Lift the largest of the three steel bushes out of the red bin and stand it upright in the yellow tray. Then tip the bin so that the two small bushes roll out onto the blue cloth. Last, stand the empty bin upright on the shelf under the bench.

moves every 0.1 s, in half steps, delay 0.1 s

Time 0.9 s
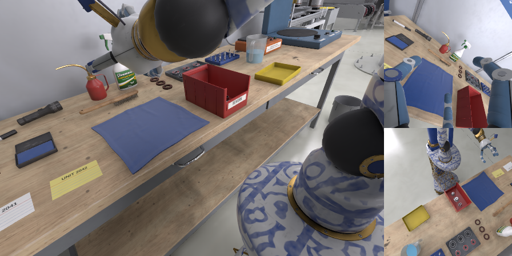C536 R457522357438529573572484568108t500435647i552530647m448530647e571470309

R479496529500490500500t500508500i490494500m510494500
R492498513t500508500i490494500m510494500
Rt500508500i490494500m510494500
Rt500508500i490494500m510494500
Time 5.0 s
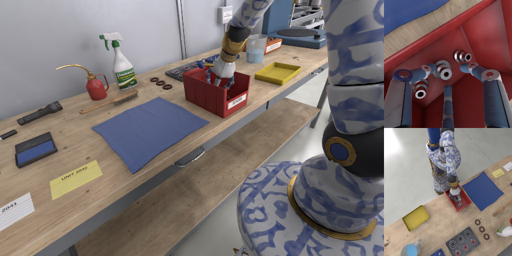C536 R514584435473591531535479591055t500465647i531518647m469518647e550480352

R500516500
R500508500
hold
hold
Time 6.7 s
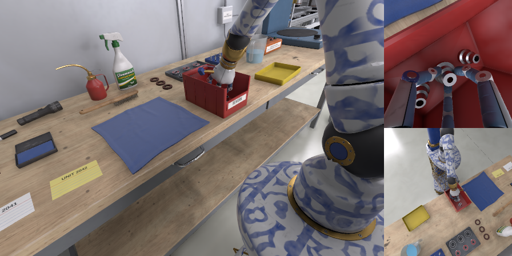C536 R514589435473592530534480592029t500478646i520511646m481511646e550482355

R502450500
R502422498t500524487i473484482m528484481
R503402496t500526485i470482478m531482478
R505392495t500529483i467480475m534481474
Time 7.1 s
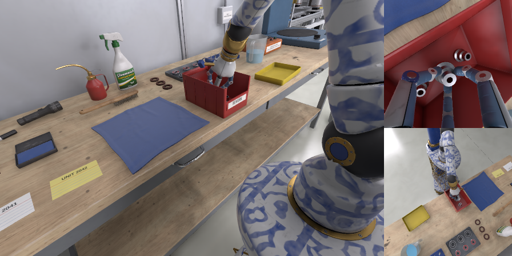C536 R514582435473591530534480592029t500478646i519511645m480511646e551479350

R509388495
R524394504500504500500
R542408515500508500500
R565444535500514500500
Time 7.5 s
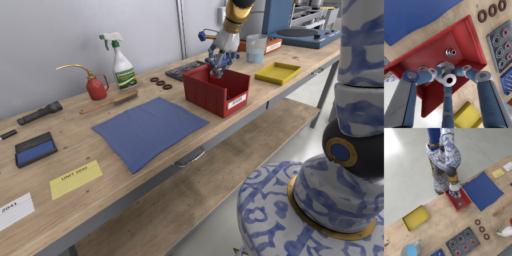C536 R517558434473591530535480591028t500478646i519511645m481511645e554475341

R583478552500518500500
R591498562500522500500
R593500562500522500500
R593502562500522500500
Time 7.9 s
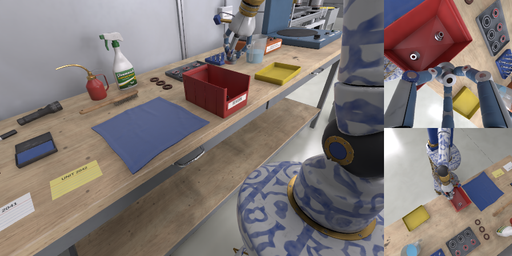C536 R533551444477591533546480587028t500478646i519511645m481511645e556476344

R593502562500522500500
R593502562500522498500
R593500560502520498500
R593500560502522500500
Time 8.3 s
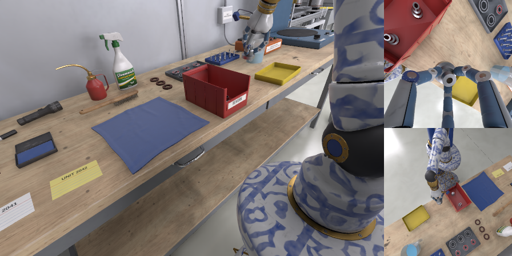C536 R553552457483592536559481578028t500478646i519511645m481511645e559480355

R593500562502522500500
R591502562502522498500
R591504560502522498500
R591510560500522500500i468480477m534480474
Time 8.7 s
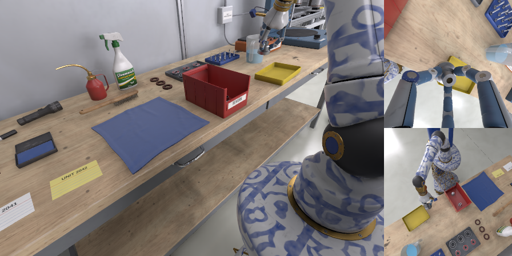C536 R570552469488592538569481570028t500478646i519511645m481511645e564489367

R588524557500522500500
R575552551498524500500
R556572540496522499500
R535584524494518499500
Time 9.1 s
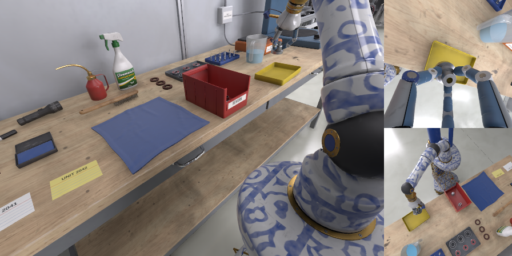C536 R591558482495592538581482556028t500478646i519511645m481511646e571503380

R516584511494516497500
R504568503496512497500
R498548500498506500500
R498524500
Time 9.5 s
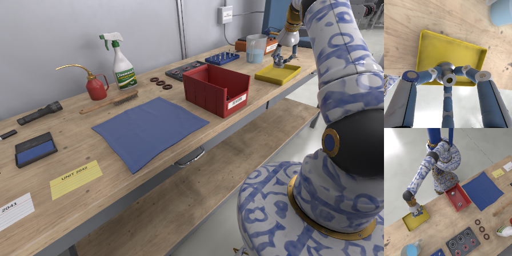C536 R596576486500594534586483547028t500478646i519511645m481511646e572513387

R498508500
R498498498500500500500
hold
hold
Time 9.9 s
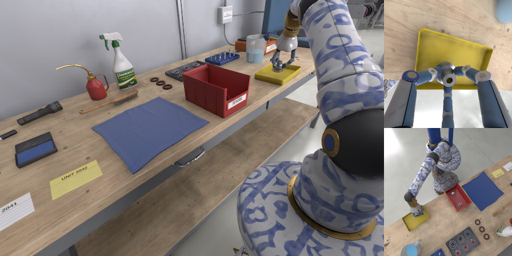C536 R595579486500594533587484547028t500478646i519511645m481511646e572513387

hold
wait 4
R500516498
R498536498
R498542500
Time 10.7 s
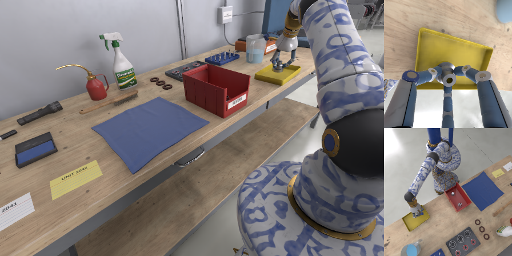C536 R595580486500594533587484547028t500478646i519511645m481511646e572513387

R500532500
R500522498
R500516498
hold
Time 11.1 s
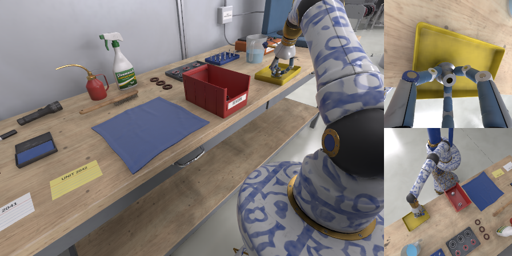C536 R595588486500594533587484547028t500478646i519511645m481511646e572515388

hold
Rt499529482i469480477m533479473
hold
R500500500t500523488i475484485m527483482
Rt500508497i491494496m510494496
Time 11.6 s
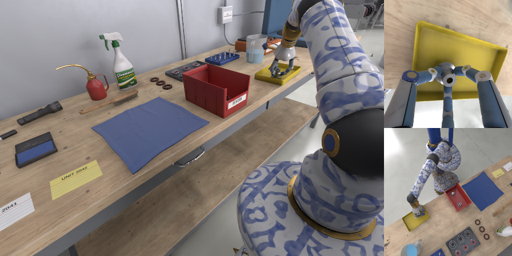C536 R595589486500594533587484547028t500478645i519511645m481511645e572515388

Rt500499500i500500501m500500501
Rt500499500i501500500m499501500
Rt500499500i501501500m499501500
Rt500498500i501501499m499501499
Rt500494500i504503500m495503500
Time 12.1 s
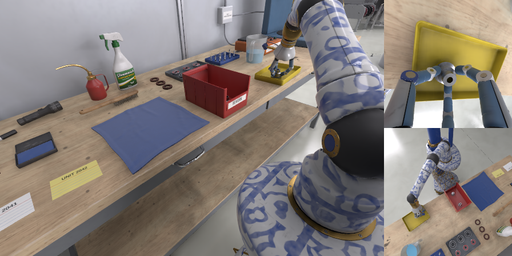C536 R595589486500594533587484547033t500476646i521512646m479512646e572516388

Rt500492500i506504500m493504500
Rt500495500i505503500m495503500
hold
Ri501500500m499500500
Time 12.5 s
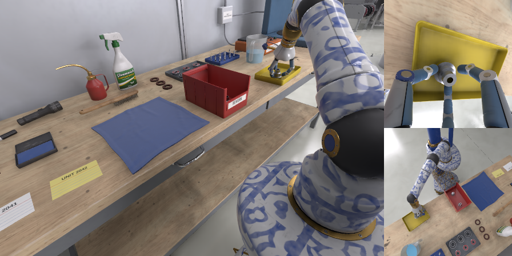C536 R595589486500594533587484547046t500469646i526515646m473516646e572516388

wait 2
R500488500t500493501i506503501m494504501
R500474498t500488501i511506501m490506501
R501452496t500483500i515509500m486509500
R499434494t500482500i516510500m484509500
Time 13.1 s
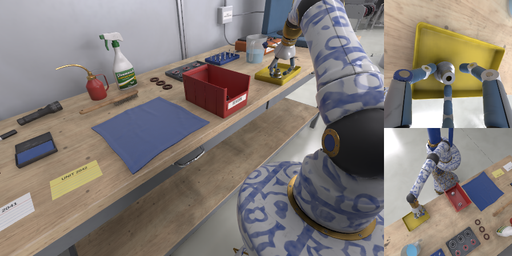C536 R595587486500594533587484547058t500463647i532518647m468518647e572515388

R497414483499496504500t500483500i516509500m484509500
R493404470499494508500i511506500
R482398461499492508500
R471404455499492508500
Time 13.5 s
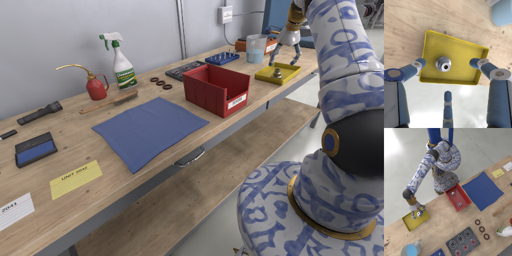C536 R595570482497594534586486549099t500442647i550529647m450528647e572507384

R452420447498492510500
R437438441498492510500
R421460438498492510500
R411478439498492510500
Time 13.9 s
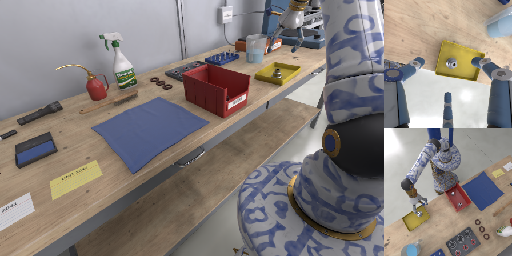C536 R587555473490594533584490553103t500441647i552530647m448530647e569494373

R407492440499492508500
R407498440499492508500
R407500440499492508500
R407500440499494508500
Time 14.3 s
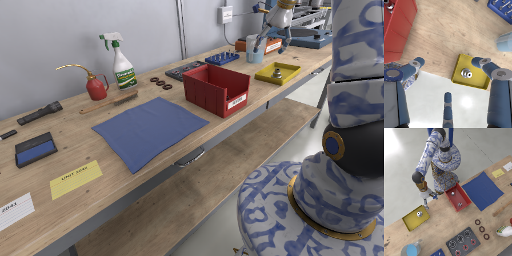C536 R566550459482593533581495558103t500441647i552530647m448530647e563483359

R407502440497494508500
R407502440497492508500
R406502442499492508500
R406502442499494508500
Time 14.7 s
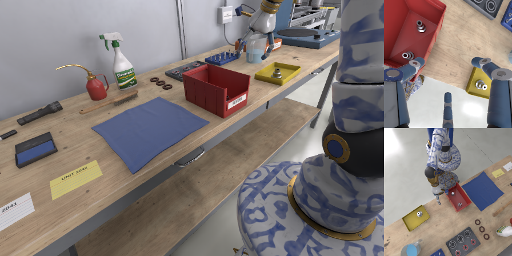C536 R546551446476592531579500562103t500441647i552530647m448530647e559477347

R408504442499494508500
R408506442499492508500
R408508442499492508500
R410512443499492508500
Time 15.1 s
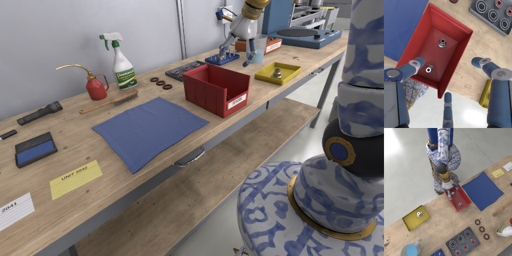C536 R526552434469590530576504565103t500441647i552530647m448530647e557473338

R415512447499494508500
R425510453499494506500
R441506462499496504500
R460504473499496504500
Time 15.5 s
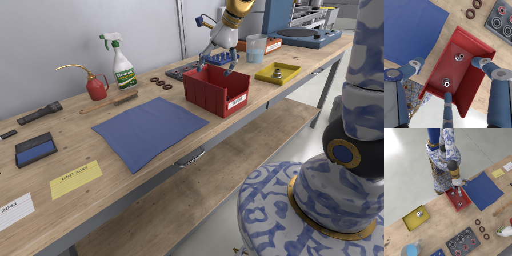C536 R508554423464589528572508569103t500441647i552530647m448530647e556472332

R480502487
R492500497
R498500500
hold
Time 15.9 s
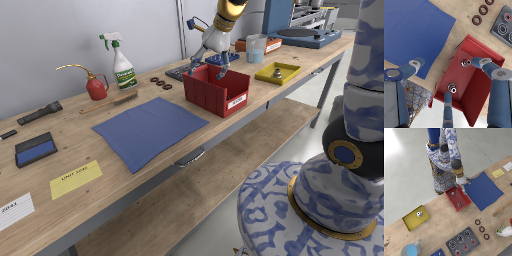C536 R502555419462588528571509570103t500441647i552530647m448530647e555472331

hold
hold
hold
R495522503
R493548507
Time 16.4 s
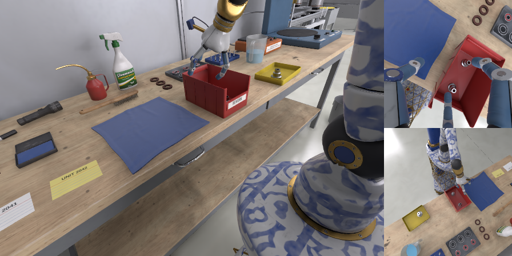C536 R502555419461588528571509570103t500441647i552530647m448530647e555472331

R488572512502502500500
R486582514
R485578508
R485566504
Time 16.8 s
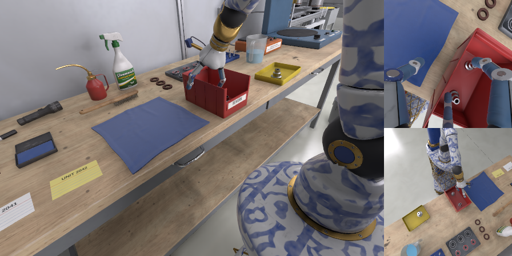C536 R499570422462588528572509569103t500441647i552530647m448530647e552474338

R485546495
R485530491
R491514492
hold
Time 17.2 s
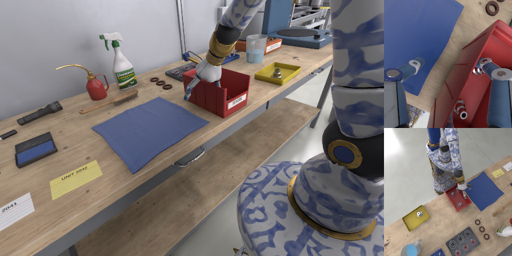C536 R496579421462588529572509569103t500441647i552530647m448530647e549476343

hold
hold
Rt500523500
Rt500520503
Rt500524500
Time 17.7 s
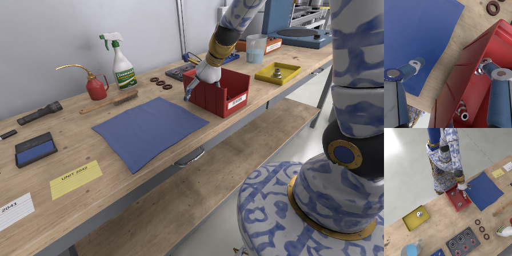C536 R496580421462588529572509569103t500441647i552530647m448530647e548476344

Rt500531490
Rt500534486
Rt500531483
Rt500523485
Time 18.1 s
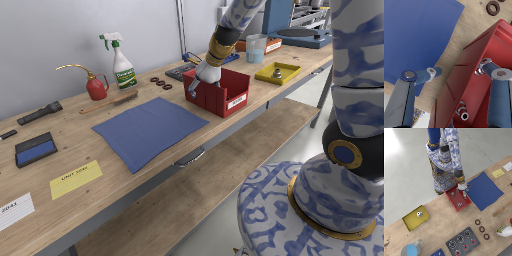C536 R496580421462588529572509569074t500484641i552530647m448530647e548476344

Rt500519487
Rt500517488
Rt500515489
Rt500514490
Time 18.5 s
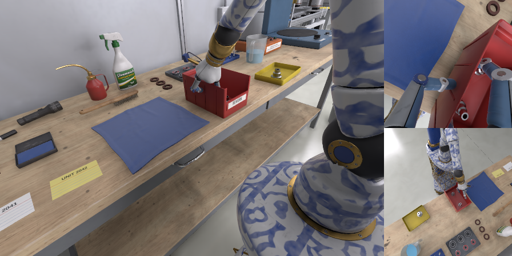C536 R496580421462588529572509569070t500510625i552530647m448530647e548476344

Rt500514489
Rt500515479
Rt500516474i499495500
Rt500516476i499493500m501496500
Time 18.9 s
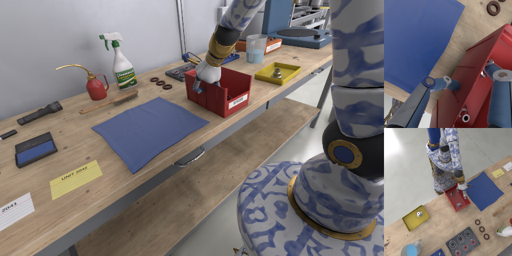C536 R496580421462588528571509569079t500517625i552536646m448534647e548477344

R500496500t500515478i499490501
R500488498502500498500
R503476496503496496500
R502458488503490494500
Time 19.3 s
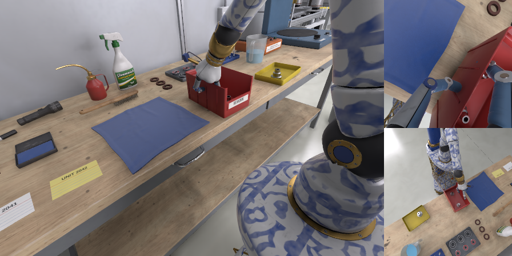C536 R496579421461588528571509570082t500519624i552540645m448535646e549476343

R497436483503486492500
R483422471498482498500
R461426455491480507500
R444436446482480513500
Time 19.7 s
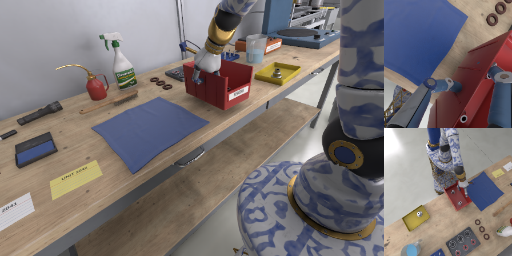C536 R494568417460589523565509576083t500520624i551542645m448533646e551474337

R436446445477480516500
R435452442476482520500
R435456442476482520500
R437456443474484520500
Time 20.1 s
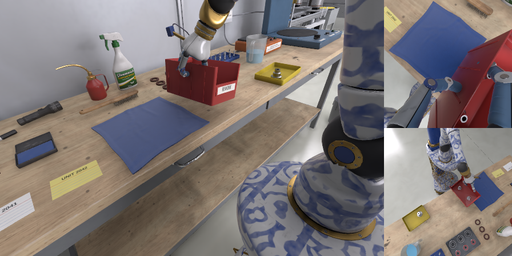C536 R481557405447585503551530581082t500520624i551542645m448533646e551473336

R438460445472484520500
R442464448472486520500
R443470450472486520500
R445474450470488519500
